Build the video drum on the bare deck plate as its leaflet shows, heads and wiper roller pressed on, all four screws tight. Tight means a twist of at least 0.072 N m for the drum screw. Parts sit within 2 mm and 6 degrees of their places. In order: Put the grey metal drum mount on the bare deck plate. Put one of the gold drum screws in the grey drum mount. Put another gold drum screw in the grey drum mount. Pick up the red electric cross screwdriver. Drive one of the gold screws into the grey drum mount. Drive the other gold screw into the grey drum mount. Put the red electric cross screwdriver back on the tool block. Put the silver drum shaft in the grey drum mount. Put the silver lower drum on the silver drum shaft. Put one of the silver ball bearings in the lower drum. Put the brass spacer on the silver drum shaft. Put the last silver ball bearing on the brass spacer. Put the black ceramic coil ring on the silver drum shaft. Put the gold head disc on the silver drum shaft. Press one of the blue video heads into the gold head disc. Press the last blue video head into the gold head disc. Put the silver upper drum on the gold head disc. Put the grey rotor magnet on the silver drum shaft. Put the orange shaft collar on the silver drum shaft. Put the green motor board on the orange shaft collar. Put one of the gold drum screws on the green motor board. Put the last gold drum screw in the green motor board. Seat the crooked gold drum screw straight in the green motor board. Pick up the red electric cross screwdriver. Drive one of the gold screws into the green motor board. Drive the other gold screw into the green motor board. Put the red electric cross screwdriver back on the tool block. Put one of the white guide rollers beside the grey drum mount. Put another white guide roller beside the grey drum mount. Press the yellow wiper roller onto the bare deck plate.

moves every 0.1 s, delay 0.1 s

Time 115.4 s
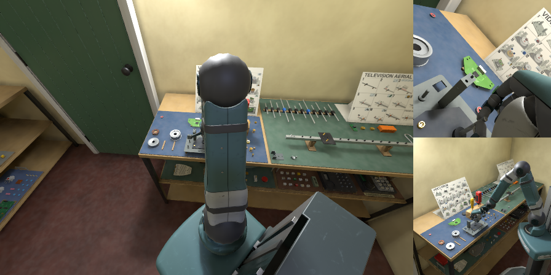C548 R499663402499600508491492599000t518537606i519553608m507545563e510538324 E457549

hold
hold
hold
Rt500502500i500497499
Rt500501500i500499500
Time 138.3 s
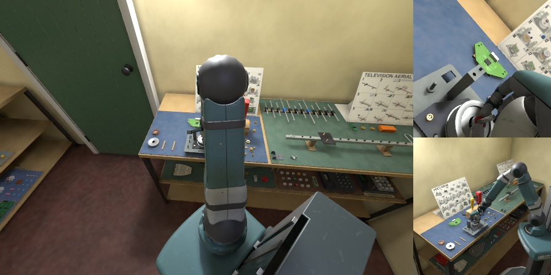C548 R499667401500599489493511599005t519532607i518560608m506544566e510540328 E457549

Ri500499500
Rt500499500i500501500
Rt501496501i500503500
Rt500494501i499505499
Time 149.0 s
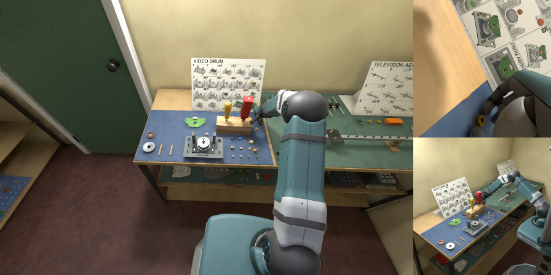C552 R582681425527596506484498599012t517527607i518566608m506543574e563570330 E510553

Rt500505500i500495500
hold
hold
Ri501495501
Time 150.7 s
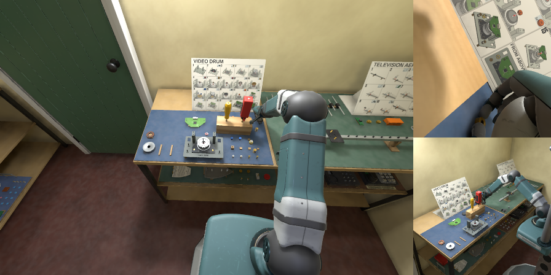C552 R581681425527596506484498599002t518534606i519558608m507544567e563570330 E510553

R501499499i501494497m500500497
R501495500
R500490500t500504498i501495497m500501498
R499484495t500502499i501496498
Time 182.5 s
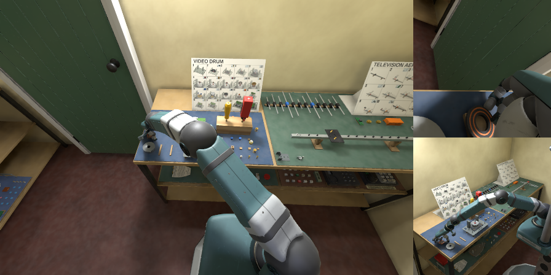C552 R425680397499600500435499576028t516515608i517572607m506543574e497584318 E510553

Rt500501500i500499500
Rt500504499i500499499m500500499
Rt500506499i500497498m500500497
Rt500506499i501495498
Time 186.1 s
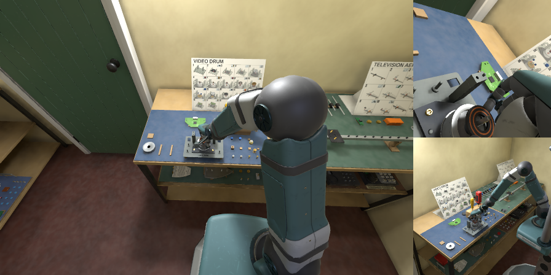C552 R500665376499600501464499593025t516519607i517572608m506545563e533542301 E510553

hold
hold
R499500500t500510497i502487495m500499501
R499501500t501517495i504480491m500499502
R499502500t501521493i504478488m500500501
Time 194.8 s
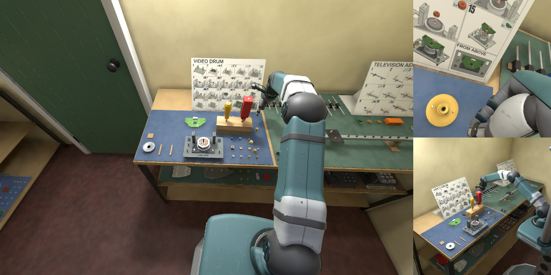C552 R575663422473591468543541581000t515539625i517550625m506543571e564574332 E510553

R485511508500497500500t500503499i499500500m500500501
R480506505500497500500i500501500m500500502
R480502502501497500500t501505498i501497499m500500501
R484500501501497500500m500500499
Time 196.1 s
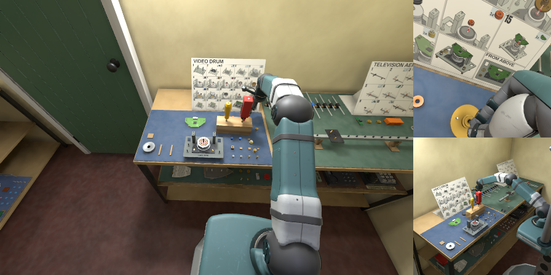C552 R565667425475591467538540583000t515539624i518550625m506544569e560577334 E510553

R500509501i500501500
R500508501
R500508500t500504499m500500501
R500507500
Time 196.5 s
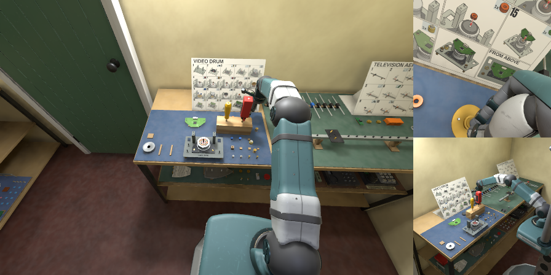C552 R565671426475591467538540583000t514538624i518549625m506544569e560580335 E510553

R500504500
hold
Rt501504498i500502500
Rm500500501
hold
Ri500501500m500500499
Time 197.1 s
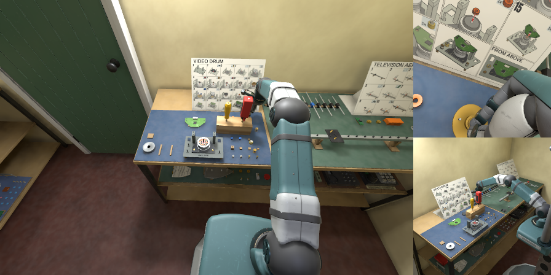C552 R565672426475591467538540583000t515538624i518549625m506544571e560580335 E510553

R501501500
R504501499m500500498
R509501499500501500500i500502500
R514500499500503500500
R517500497500503500500
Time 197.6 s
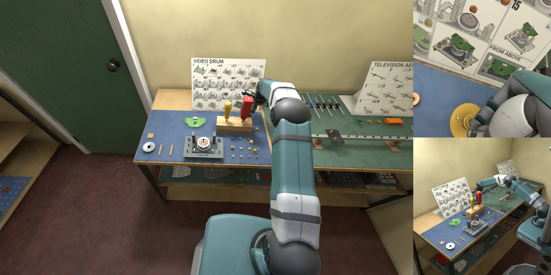C552 R568672425475591467539540583000t515537624i518548625m506544569e561580335 E510553

R517501496500503500500i500503500
R515500493500503500500t500504499
R514500490500503500500
R512499489500502500500i500502500
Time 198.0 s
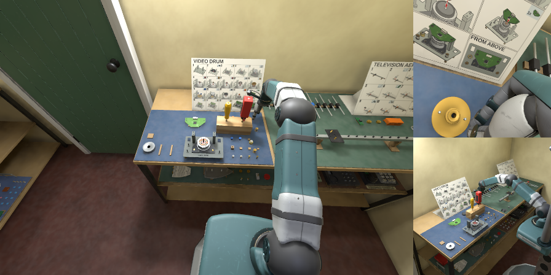C552 R574672423473591469543540581000t514538624i518549625m506544569e564578334 E510553

R508499491i500502500
R505500494500501500500
hold
hold
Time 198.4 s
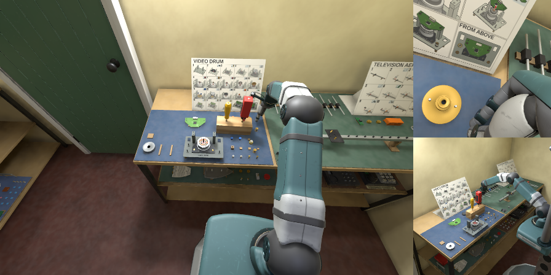C552 R577672419473591469545540580000t514538624i518549625m506544569e565575332 E510553

hold
Ri500503500
R496498502500499500500i500503500
R490495505500498500500
R483495508500497500500i500502500
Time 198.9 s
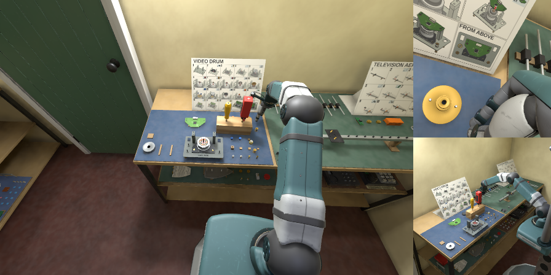C552 R576671421473591469543540581000t514538624i518549625m506544569e564576333 E510553

R477497511500496500500i500502500
R477499512500496500500i500502500
R482501509500497500500i500502500
R489503506500498500500i500502500
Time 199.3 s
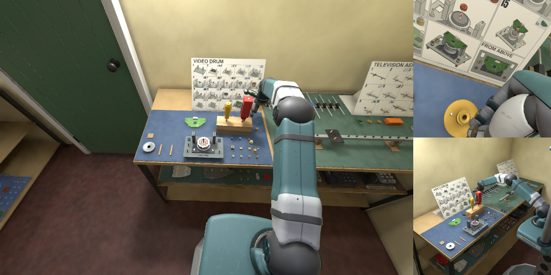C552 R567671425475591467539540583000t514538624i519549625m506544569e561579335 E510553

R496506502i500502500
R498508500i500502500
R499505500
Rt500503498i500504500
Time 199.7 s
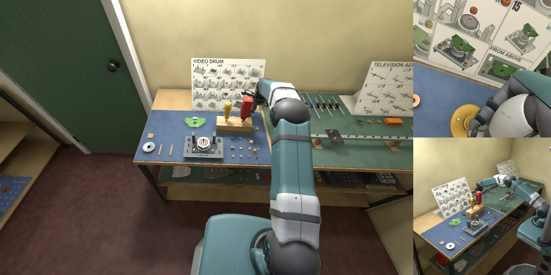C552 R566672426475591467538540583000t514537624i519548624m506544569e560581336 E510553

Ri500504500
hold
Ri500505501
Ri500505501
Ri500505501
Ri500505501
R500504499i500505501
R502504499t500503499i500505501
R506504499499501500500i500506501
R511503498499502500500i500506501
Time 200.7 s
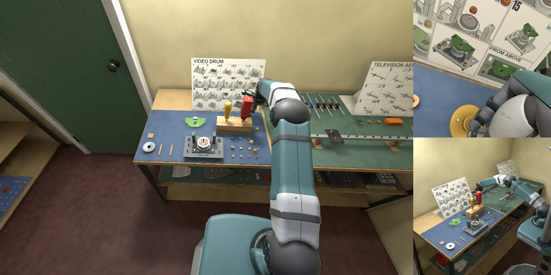C552 R567673426475591467539540583000t514536623i519546624m506544569e561581336 E510553

R516503498500503500500i500507501
R517503498500503500500i500507501
R515502497500502500500i500505501
R512499493500502500500t501506498i501500499
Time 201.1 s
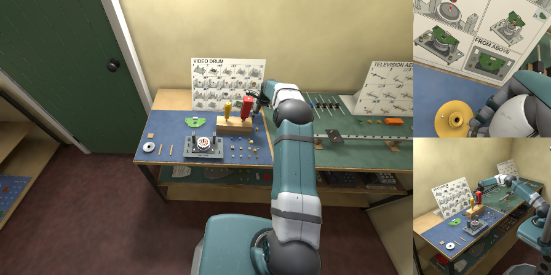C552 R573673425474591468542541581000t514537623i519549625m506544569e563581335 E510553

R511499490500502500500t501510497i501496497m500500497
R510499490500502500500t500506498i500500499
R509500491t500501500i499504500m500500497
R507500493500501500500m500500499
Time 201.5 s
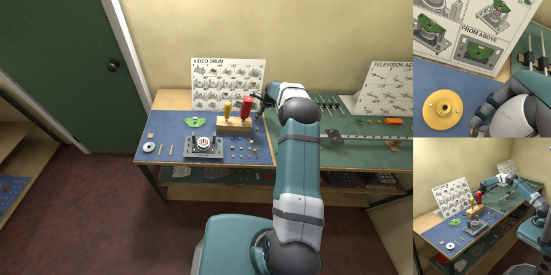C552 R577673421473591469544541580000t514540622i519551625m506544566e565577333 E510553

R504500496t500492501i499505501m500500509
R502500498t500494501
Ri499502501m500500507
Rt501498501i499499500
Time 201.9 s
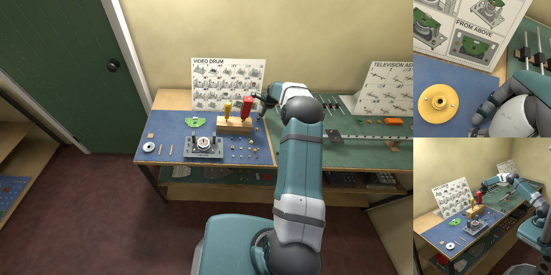C552 R578673420473591469544541580000t514534623i518556626m506544574e566576333 E510553

Rt501500501i499497500
hold
Rt501499500i500499499
R498498500i500501499
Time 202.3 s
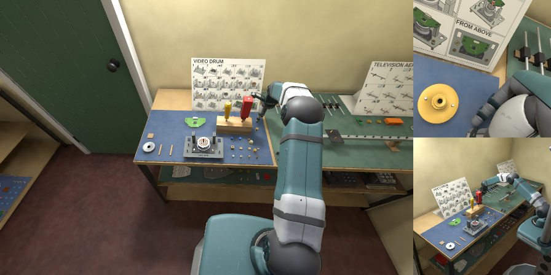C552 R578673420473591469544541580000t514534624i517553626m506543574e566576333 E510553

R496495501499499500500i499505500
R492492503499496500500t500499500i498508500
R487491506498493499500
R479492508497489499500i499504500
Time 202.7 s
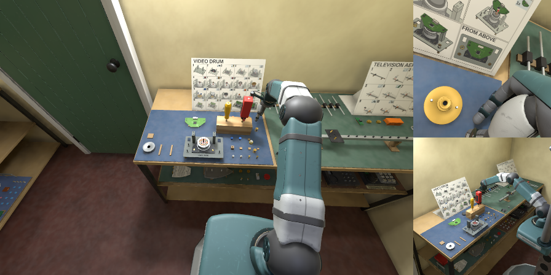C552 R575670421475591466540542582004t515533624i516560625m506544575e564577333 E510553

R473495510496486499500
R471497510497487499500
R474500509498489499500
R480502507499493499500
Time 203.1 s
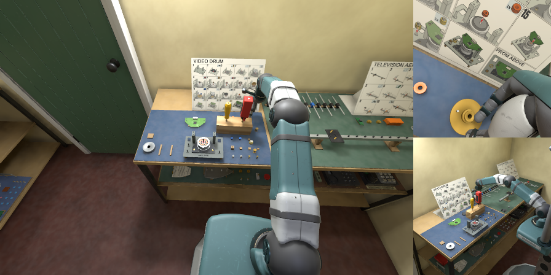C552 R564669425484589458525545586005t515532624i516561625m506544575e559583337 E510553

R486503505499496500500
R492502503
hold
hold
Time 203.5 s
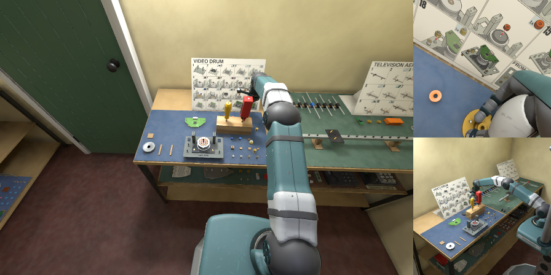C552 R560670426485589457522546586005t515532624i516561625m506544575e557586338 E510553

hold
R498502499
R497504499
R498507499
R500508499
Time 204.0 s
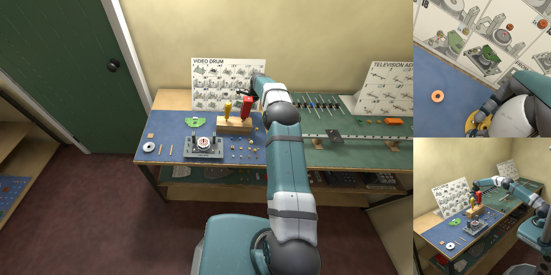C552 R559671426485589457522546586005t515532624i516561625m506544575e557586338 E510553

R504506498
R509502496501501500500
R512500495501502500500
R513499495500502500500
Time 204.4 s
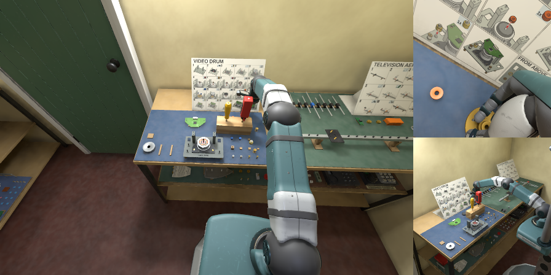C552 R562673425485589457523545586005t515532624i516561625m506544575e558584337 E510553

R512500495499502500500
R512500494500502500500
R512500494500502500500
R511500495500502500500
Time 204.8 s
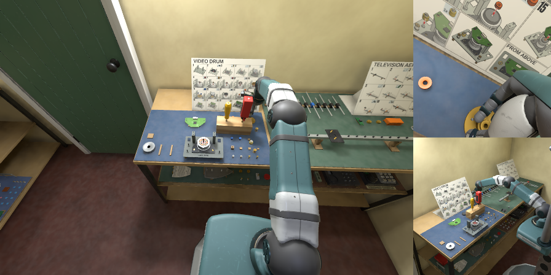C552 R567673422484589458526545585005t515532624i516561625m506544575e561582336 E510553

R511501495500502500500
R512500495500502500500
R510500495500502500500
R507500497
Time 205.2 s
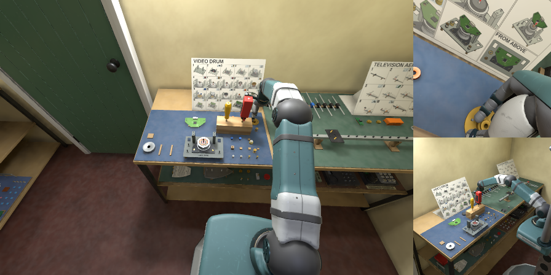C552 R572673420482589458528545585005t515532624i516561625m506544575e563580335 E510553

R504500498500501500500
R502500499
hold
hold
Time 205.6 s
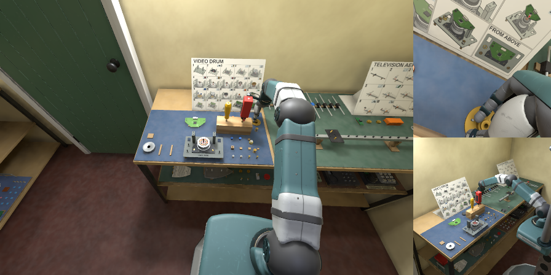C552 R573673420482589458529545584005t515532624i516561625m506544575e563580335 E510553

R500499500
R500493500
R500487500
R499484500
R500483500
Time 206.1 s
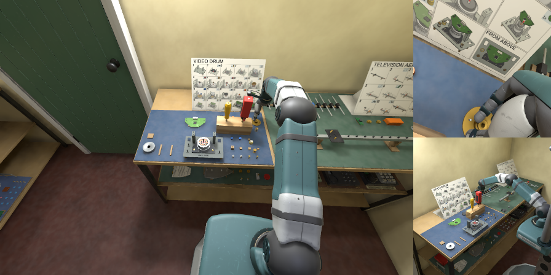C552 R573669420482589458529545584005t515532624i516561625m506544575e563578334 E510553

R500488500
R500496500
hold
hold
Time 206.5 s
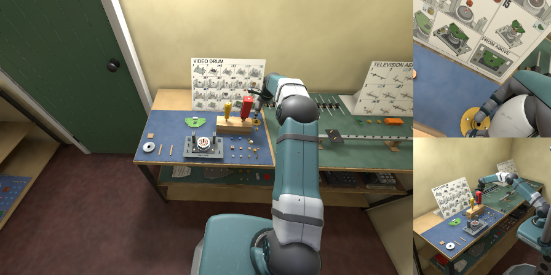C552 R573666420482589458529545584005t515532624i516561625m506544575e563576333 E510553

hold
Rt500496502i499507502
Rt500482503i499522503
Rt500467501i499535500
Rt500463498i500535496
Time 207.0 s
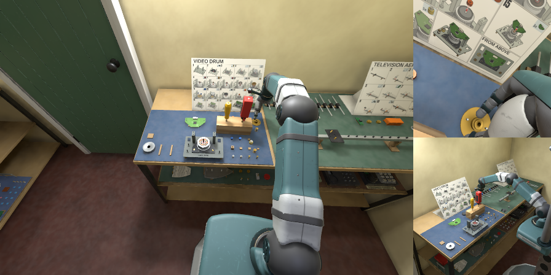C552 R573666420482589458529545584033t515515627i514583628m506544575e563576333 E510553

Rt501472496i501523495
hold
hold
Ri500501500
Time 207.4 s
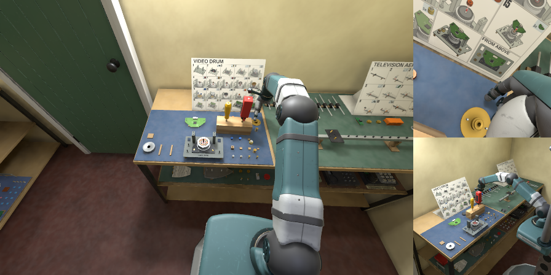C552 R573666420482589458529545584071t516488623i515605623m506544575e563576333 E510553

hold
hold
R500495500501496499500t499515502i500488502
R500489500502492498500t499517500
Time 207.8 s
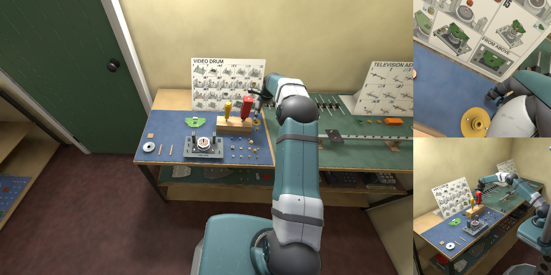C552 R573665420483589459528545585067t516491624i515602625m506544575e563576333 E510553

R499482499503488497500t500514497i500487499
R500478500504486496500t500509492i500489491
R501477500505486496500t501511485i500487485
R502477499506487496500t501511486i501489485
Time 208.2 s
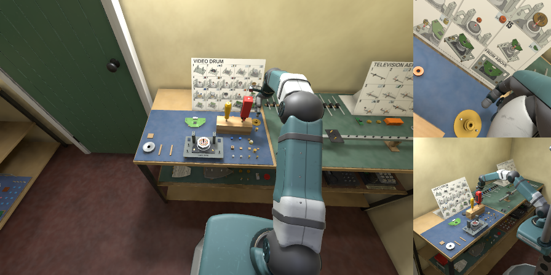C552 R573657420495592462513538591038t516510616i515583617m506544575e562569330 E510553

R503479499508489495500t501512490i501490491
R504482499509490495500t500507497i500499500
R505487499509492495500t500506498i501494498m500500498
R507491499509494495500i501495499m500500499
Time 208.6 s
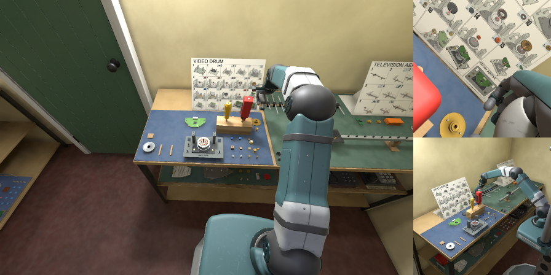C552 R575649420507596474501526597023t516521607i516575609m506544574e561560324 E510553

R507495498510495495500t500501499
R507499498511495495500t500501500i500498500m500500501
R507504499511496495500
R506508499511497496500t500502500i500496499
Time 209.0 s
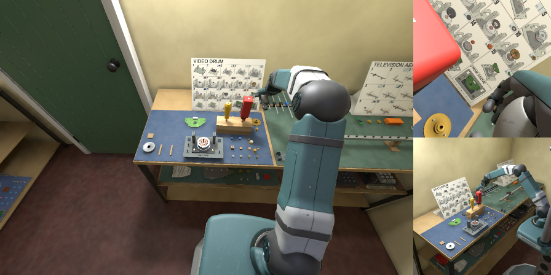C552 R579649420516598490495511599018t516523606i517570608m506544574e561555319 E510553

R503511498511498496500t501508497i502490496m500500497
R502514498509498497500t501500500i500501500m500500501
R501527499505499498500t500498501m500500501
R500540500
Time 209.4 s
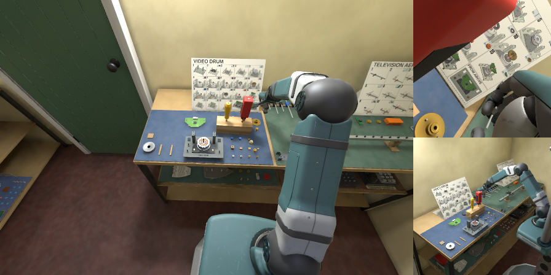C552 R580656420520598503493499600015t517526606i517568607m506543574e561554319 E510553

R500541500
R500534500
R500524500
R499516500
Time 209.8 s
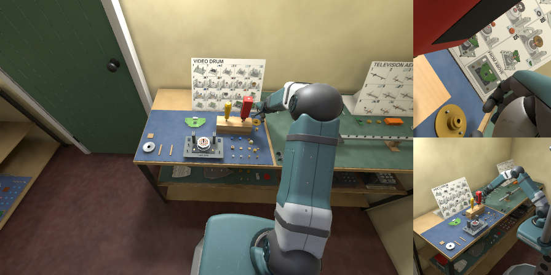C552 R580671420520598503493499600018t517524606i517570608m506544574e562561324 E510553

R499508500
hold
hold
R497507500500499500500
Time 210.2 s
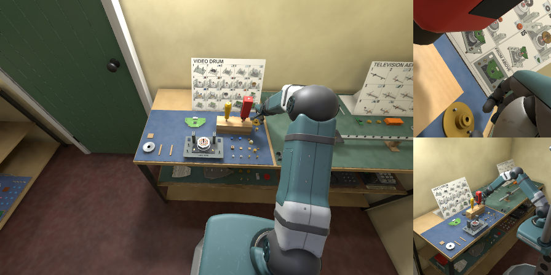C552 R580673420520598503493499600018t517524606i517570608m506544574e562563325 E510553

R493513500
R495515500
R498512500
R501509500
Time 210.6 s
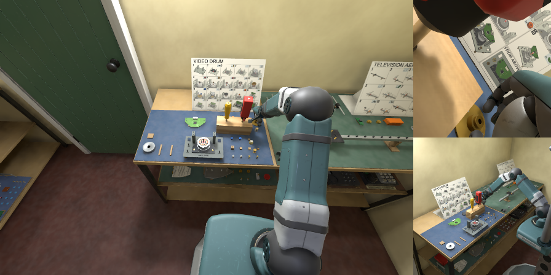C552 R578678420520598503492499600018t517524606i517570608m506544574e562565327 E510553

R500506500
hold
hold
Rt501505500i501495500
hold
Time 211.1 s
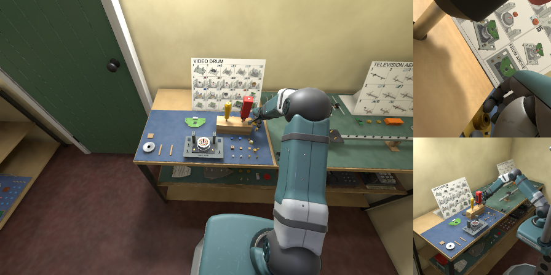C552 R578680420520598503492499600017t517524606i517570607m506544574e562566328 E510553

Ri500495500
Ri500495500
Rt500501500i500495500
Rt500502500i501495500
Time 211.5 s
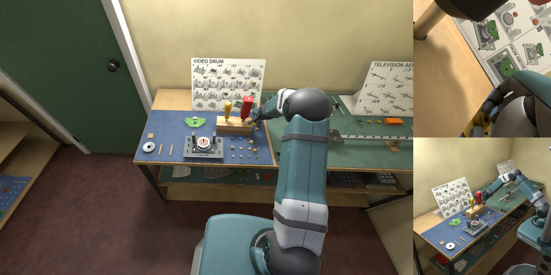C552 R578680420520598503492499600009t518529607i518563608m506544574e562566328 E510553

Rt500501500i500499500
Rt500501499i500498499m500500499
Rt500504498i500496498m500500497
Rt500506497i501494497
Rm500500497
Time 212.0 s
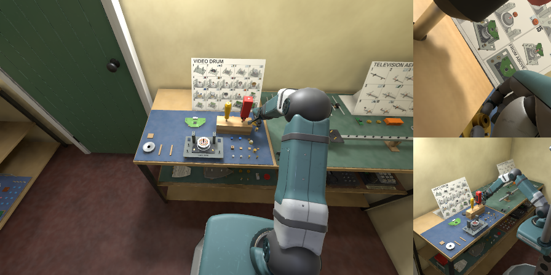C552 R578680420520598503492499600007t518530606i518562608m506544572e562566328 E510553

Rt501507497i502492497m500500497
Rm500500497
Ri501492497m500500497
Rm500500497
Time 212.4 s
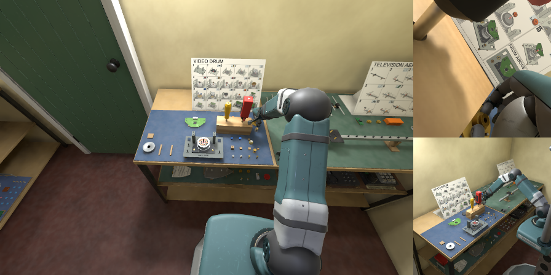C552 R578680420520598503492498600006t518531606i519561608m506544569e562566328 E510553

R500500500
R500498500m500500497
R500494500
R501485500
